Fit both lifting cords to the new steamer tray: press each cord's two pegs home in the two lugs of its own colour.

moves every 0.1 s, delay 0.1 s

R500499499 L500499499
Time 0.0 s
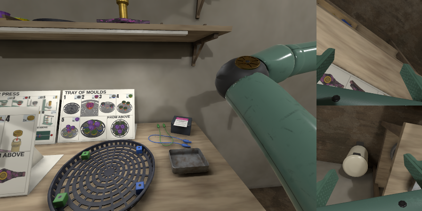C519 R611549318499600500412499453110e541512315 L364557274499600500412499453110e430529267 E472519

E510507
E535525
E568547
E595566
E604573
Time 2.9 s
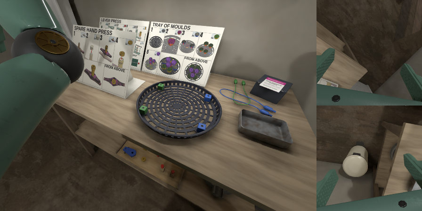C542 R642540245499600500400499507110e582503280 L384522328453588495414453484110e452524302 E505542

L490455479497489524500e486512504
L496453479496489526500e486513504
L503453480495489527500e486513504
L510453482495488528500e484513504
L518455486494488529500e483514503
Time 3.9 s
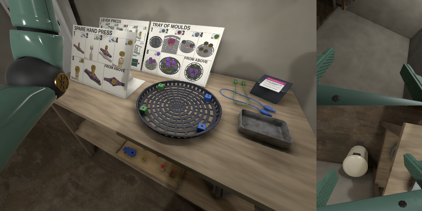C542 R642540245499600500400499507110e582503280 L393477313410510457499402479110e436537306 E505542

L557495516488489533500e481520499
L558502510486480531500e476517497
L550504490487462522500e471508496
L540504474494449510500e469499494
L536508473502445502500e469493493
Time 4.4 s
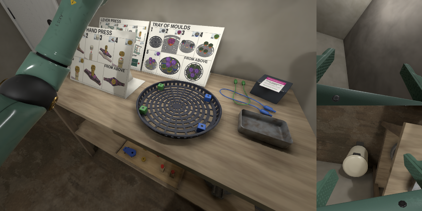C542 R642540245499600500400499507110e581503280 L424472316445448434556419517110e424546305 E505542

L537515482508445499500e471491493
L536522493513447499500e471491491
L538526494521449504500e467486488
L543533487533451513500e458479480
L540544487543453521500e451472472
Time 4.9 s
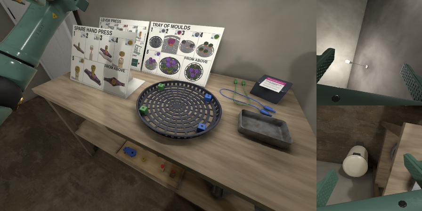C542 R642540245499600500400499507110e582503280 L446482307528463412524414544110e408542300 E505542

L526555499547456524500e448472464
L505560515548461524500e452476461
L485559527548467523500e455482456
L468553533547472523500e461487457
L456544534544478523500e465493456
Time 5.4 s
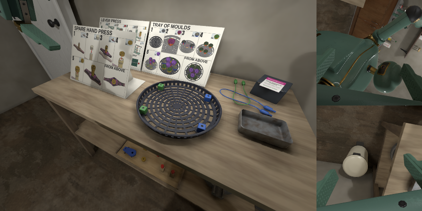C542 R642540245499600500400499507110e582503280 L456512311580545461545411491110e383529282 E505542

L448535531540482523500e471498457
L445528528536486523500e475503459
L446521523533489522500e479506462
L449515517529491521500e483508465
L453509513526493519500e486510468
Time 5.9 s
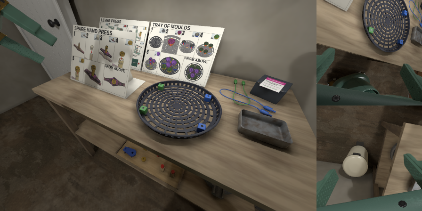C542 R642540245499600500400499507110e582503280 L429532328556577530581456461110e368529260 E505542

L461503510523495517500e489510473
L476496507519498513500e493508481
L494489504515501508500e497503490
L507486503510502504500e500498497
L512486502507502501500e501495501
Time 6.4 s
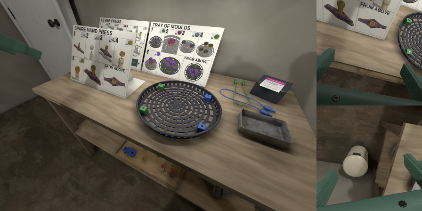C542 R642540245499600500400499507110e582503280 L413532334533571562590495457110e363534248 E505542

L511489501505502499500
L507493499
L503497499
hold
L500499500
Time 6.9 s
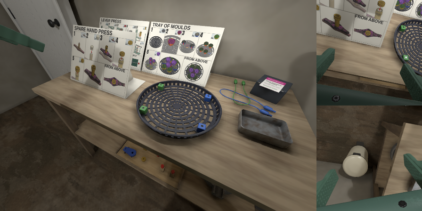C542 R642540245499600500400499507110e582503280 L417528334535566567589499455110e363532249 E505542

hold
hold
hold
hold
L500499498
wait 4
R500499499
R500498497499500499500
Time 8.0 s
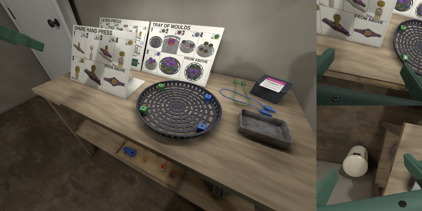C542 R642540245499600500400499507110e582503280 L417527334535566567589498455110e363532249 E505542

R501496493498500499500e503505502
R501493490497501498500e503505502
R500491488495501498500e504506502
R499489487494501497500e504509504
R499487485493501497500e506511504
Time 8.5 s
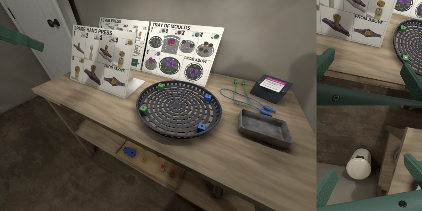C542 R642538242502600496400502508110e583505281 L417527334535566567589498455110e363532249 E505542

R498485482492501496500e507512504
R497482482491501496500e507513504
R495479482489502495500e508514504
R493476483488502495500e509516504
R490473484487502494500e510519504
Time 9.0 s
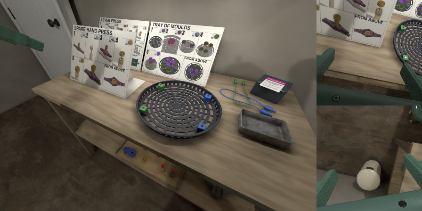C542 R641528232509597479401512510110e586511283 L417527334535566567589498455110e363532249 E505542

R487471487485502494500e509519504
R484469490484502494500e509522504
R482467494483502493500e511524503
R479466499481502493500e511525502
R476467505479502493500e510527502
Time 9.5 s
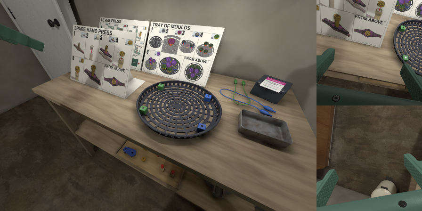C542 R633512227520586453404526508110e591522285 L417527334535566567589498455110e363532249 E505542

R473467512478502492500e510528501
R469470519476501492500e512530499
R467474526475502492500e512531497
R465479533474503492500e511531496
R460485537474505489500e510531495
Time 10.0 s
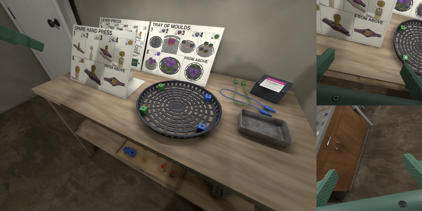C542 R618495235529555421409542495110e597537285 L417527334535566567589498455110e363532249 E505542

R450490538477511481500e509528494
R434495534484521465500
R417503527492529449500
R401514521496535443500e505503497
R389527518499542456500e508495495
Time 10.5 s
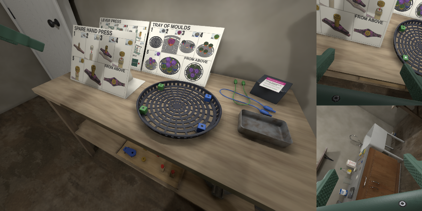C542 R586491254516510402441580499110e601549282 L417528334535566567589498455110e363532249 E505542

R390540519505545479500e514489491
R404549524514543499500e519486487
R421555534523539509500e521485484
R436559545530536510500e522485482
R451561552535532509500e521486481
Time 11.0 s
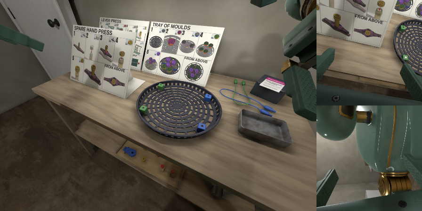C542 R533514268449523417482592536110e608544278 L417527334535566567589498455110e363532249 E505542

R467561558538528508500e521487479
R485557562541525509500e524494475
R509545558538523513500e530509466
R531523540525518517500e532524458
R543504518512513517500e528529456
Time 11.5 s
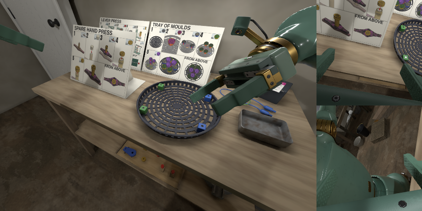C542 R520544298414545476499546589110e620542266 L417527334535566567589498455110e363532249 E505542

R545497505506511515500e524526455 L500499499501500500500
R544498501505510512500e520519455
R543499499505510509500e516511456
R541499496506510507500e514504455
R537499494506509504500e511497459
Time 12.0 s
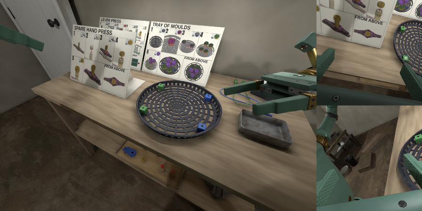C542 R544545303403524501509533594110e632554242 L417527334535565567589499455110e363532249 E505542

R533499493506508501500e508490464
R529498492506506499500e506486468
R524497492506505497500e505481470
R519497492506504496500e502476476
R513497492506502494500
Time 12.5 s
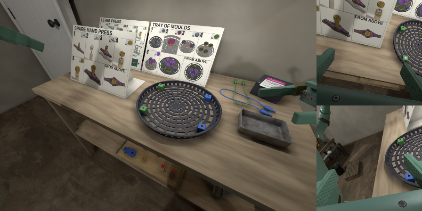C542 R561545299404522517522522595110e636548222 L417527334535565567589499455110e363532249 E505542

R509496493505501493500
R505496494505500493500e498473490 L500500499e501500500
R501497494504498494500e497469494 Le501499500
R496498494504496494500e496471499
R494498496504496494500e496476501
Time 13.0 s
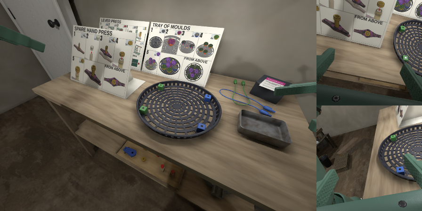C542 R565544296407531521525510596110e636534215 L417528334535565567589499455110e363532249 E505542

R492498497503496494500e495476504
R491499497502495495500e495477506
R490500497502495495500e494479508
R489500497502495496500e495484508
R489501497502495497500e495486508
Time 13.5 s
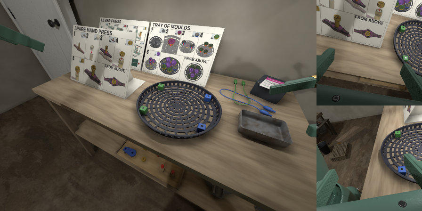C542 R562544294409539516518503598110e633521217 L417527334535565567589499455110e363532249 E505542

R490501498502495497500e496488508
R491501498501496498500e496490508
R492500498501496499500e497493507
R494500498501497499500
R495501499500498499500
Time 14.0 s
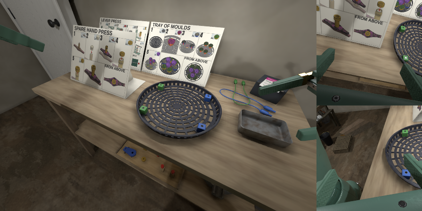C542 R555544293410543508508499600110e631514221 L417528334535565567589499455110e363532249 E505542

R497500499500499499500
R499500499
hold
hold
hold
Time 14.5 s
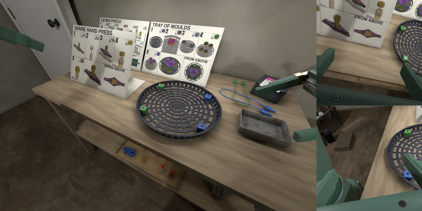C542 R554545293411545506506499600110e630513222 L417527334535565567589499455110e363532249 E505542

B501500495
B504500485
R500500500 B507500473
B510500462
B512500452
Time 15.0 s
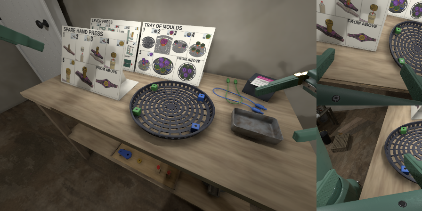C542 R554545293411545506507499600110e630513224 L417527334535565567589499455110e362532246 E505542

B514500443
B516499435
B518499429
B519499425
B520499422
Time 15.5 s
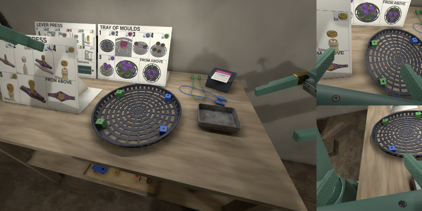C542 R554545293411545507507499600110e629513225 L417527334535565567589499455110e361532244 E505542

B520499422
B519499423
B518499426
B518500430
B516500437
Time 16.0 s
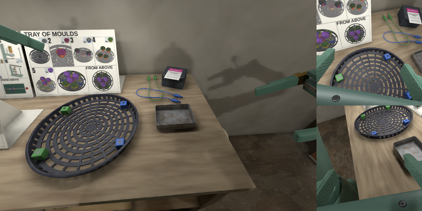C542 R554545293411545507507499600110e629513225 L417527334535565567589499455110e361532244 E505542

B514500446
B511500455
B509499465
B506500477
B503500489
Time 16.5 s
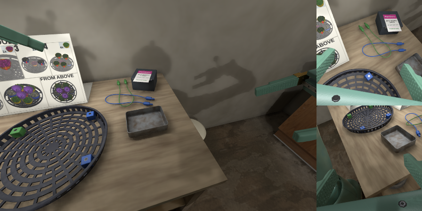C542 R554545293411545507507499600110e630513223 L417527334535565567589499455110e362532247 E505542

hold
hold
hold
hold
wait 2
R501499500
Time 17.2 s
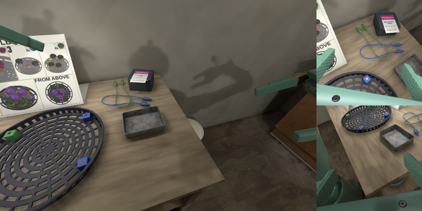C542 R554545293411545506507499600110e630513223 L417527334535565567589499455110e363532249 E505542

R504499502500502500500
R510500504501504501500
R516500507501506502500
R522500510501509503500e508522489
R526501512500511504500e509528489
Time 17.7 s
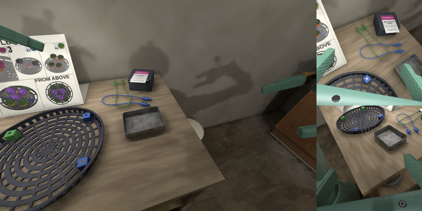C542 R559545295411543513514498599110e631516220 L417527334535565567589499455110e363532249 E505542

R528504514500511505500e509533490
R528507517499511506500e508537494
R526511520498512507500e506542499
R521514522497511507500e504545504
R513517525496509508500e501548513
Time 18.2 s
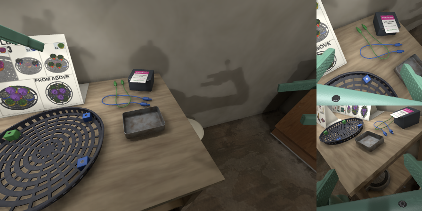C542 R573548303411534530533502594110e636535216 L417527334535565567589499455110e363532249 E505542

R503520530495507508500e497549524
R491521535494505508500e493545533
R478519537493502506500e488538541
R465517538493499503500e484531549
R453513539494497500500e479521555
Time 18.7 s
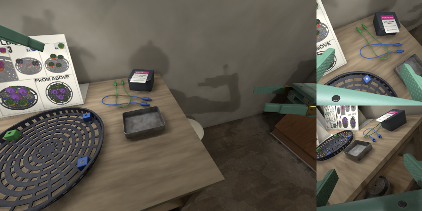C542 R572558321410525536541517590110e633560231 L417527334535565567589499455110e363532249 E505542

R444509537494496497500e475511557
R437503533495495494500e471501558
R434499528497495491500e468491557
R434497524499495488500e466482552
R437495519501496486500e465475547
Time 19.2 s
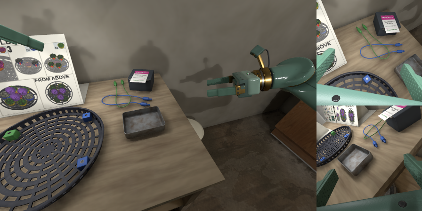C542 R537562341410537524534523591110e619564262 L417527334535565567589499455110e363532249 E505542

R442494515502498485500e466472540
R449494512503499485500e467470533
R458493510505499485500e469469526
R466493507506500486500e473471520
R473494505505501489500e478475514
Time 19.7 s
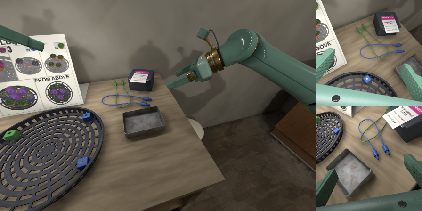C542 R509560348422559522534509594110e600549283 L417527334535565567589499455110e363532249 E505542

R480495505504501491500
R486496503504501493500
R492497501
R497498500501500499500
hold
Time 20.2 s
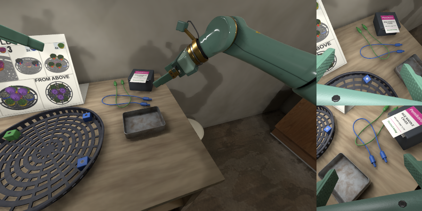C542 R501558351431567527536499593110e591540288 L417527334535565567589499455110e363532249 E505542

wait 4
R501499499
hold
hold
R500499499
hold
R500500499500500500493 L500500500500500500493
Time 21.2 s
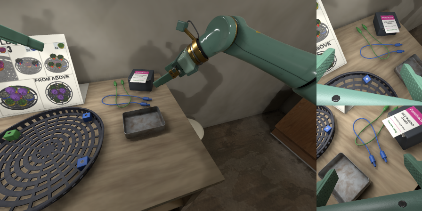C542 R501558350431567527535499594110e591540288 L417527334535565567589499455110e363532249 E505542

R499502501500500499500 L503507507499497500500
R498506502500501499489 L506515515498493501482
R497510505500501498500 L509524523498489502500
R496512506499500498487 L511529528497486501487
R495513507499500498500 L512534532497485501500
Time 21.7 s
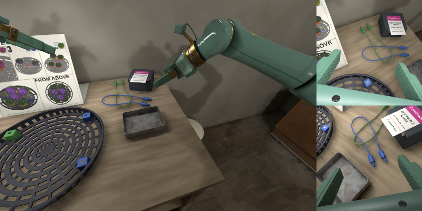C542 R500561352432568527536498593092e590540289 L419534340528568568593499464092e364531253 E505542

R494515507499501497486 L512538535497484501486
R494515507500501497500 L512539536496483501500
R494514507500500497487 L512538536496482501487e523492537
R494514507499500498500 L512537536496482501500
R494515507499501498488 L512538536496483500488
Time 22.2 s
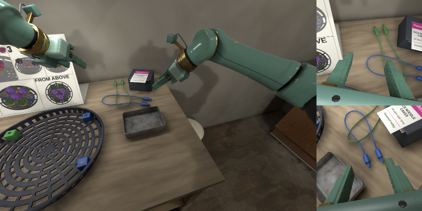C542 R497569356436572527536498593052e584542291 L425554359506573568600499493052e374527270 E505542

R494516507499501497500 L513538536497483500500
R493516507499501497493 L514536535497484500493
R494516507499501497500 L514535534497486500500
R494517508499501497500 L514534534498487499500
R493517508499501497500 L513530532500490500500
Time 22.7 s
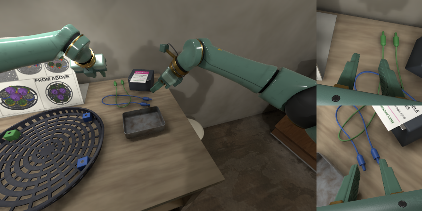C542 R493578360440576525537499593033e576544293 L432574378486578561597499523033e392530290 E505542

R493516507499501497500 L512525529500492500500
R495512505 L510518522500495500500
R497509504500500498503 L508513515501497500503
L504506508
R499501500500500500496 L501501503501499500496
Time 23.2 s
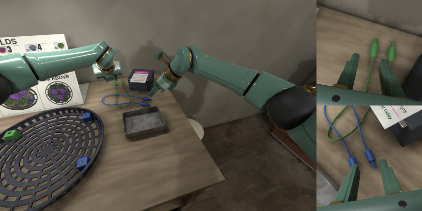C542 R490586364443579524538499592037e568546295 L438587392479579557593499536036e409537301 E505542

R500499499
hold
L500499499
hold
hold
hold
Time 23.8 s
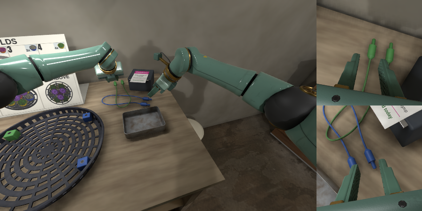C542 R490586364443579524538499592033e568547295 L438588393478579558593499537032e411537301 E505542

hold
hold
L500498500
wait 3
R495505502 L500506504500504500500
R490512504501499500500 L499513509500507500500
R486518506 L498519513500507500500
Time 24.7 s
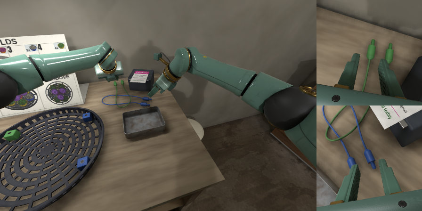C542 R490587364443579524538499592033e567547295 L438588394480579558594499535032e411538301 E505542

R486520507500499499500 L498519515500506500500
R487517505 L498517513500504500500
R489512503 L498514510
R494506501 L499507505
hold
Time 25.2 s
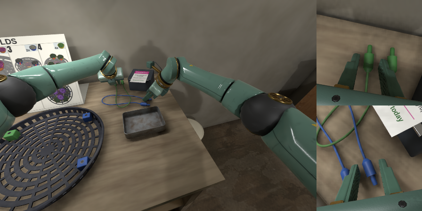C542 R483596367444579523536498593033e556551295 L437598401485579559596499526032e416545303 E505542

R500499499
hold
hold
R500499500500500500468 L500499500500500500468
R500499499
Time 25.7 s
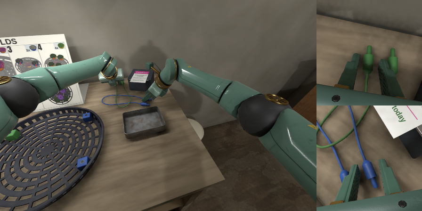C542 R482597367444579524537498593030e555552295 L437599401485579559597499526032e416546303 E505542

R500499499
hold
hold
hold
R502492498 L499490494500499500500
R504484497 L497480488499497499500
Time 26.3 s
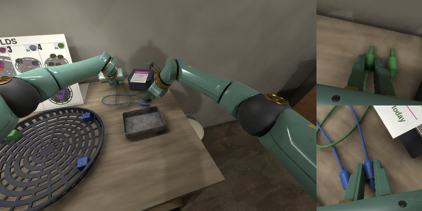C542 R482597367444579524537498593016e555552295 L437599402485579559597499526016e416546303 E505542

R506477496 L496471483499496499500
R506475495500500501500 L496468480498496499500
R508474495 L494467477497496500500
R510475496 L491468474497496500500
R512476496500499500500 L490471470497496499500
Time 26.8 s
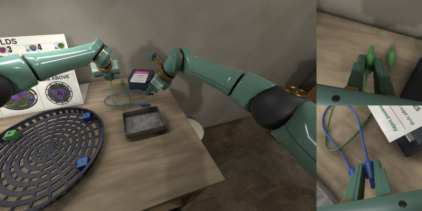C542 R485586366443579524537498593016e561546295 L435585393482580557595499532016e407536300 E505542

R514479496 L490474466497496499500e476478483
R516480498 L489477463497497499500
R516480498 L487479461496497499500
R517481498 L485480461496497499500
R518482498 L485480461497497499500
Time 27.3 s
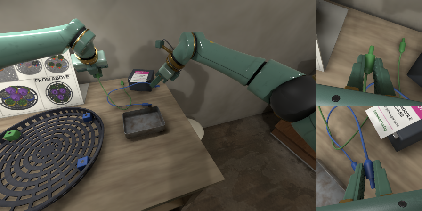C542 R493574365443579524536498593016e569540295 L429572375480583552592499538016e394526291 E505542

R520482497 L485481461496497498500
R522482496 L484482462496497498500
R526481497500499500500 L484484462496497499500
R529481496 L483486463496497499500
R533482496500499500500 L483488464496497499500
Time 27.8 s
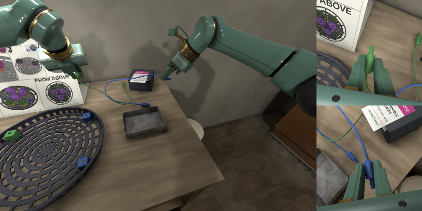C542 R505565363443579523536498593016e578535292 L420562355479586547590498543016e381522278 E505542

R535483496500499500500 L483491465496497499500
R536485496500498500500 L484494468497497499500
R535486496 L484496472497497499500
R535486495499499500500 L484496474497497499500
R535486494499498500500 L484495474497498499500
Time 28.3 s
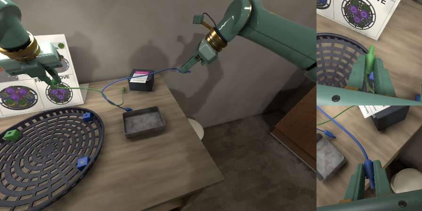C542 R523556362442578522533498594016e589531288 L412558337479589541588499548016e372523266 E505542

R534486495 L485495474497498498500
R533486495500499500500 L485496474497498498500
R534486495500499499500 L484497475497498499500
R533487495500499499500 L484497477497498499500
R527489495500499500500 L487497480497498500500
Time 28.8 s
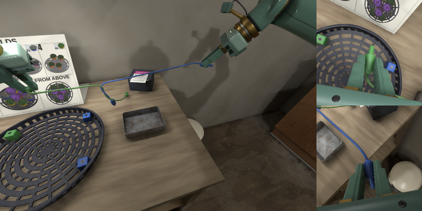C542 R542549359441578520531498595016e598528283 L403556324480591537586498551016e366527255 E505542

R520492496500499500500 L490497485498498500500
R511495498 L494497492
L498499497
hold
hold
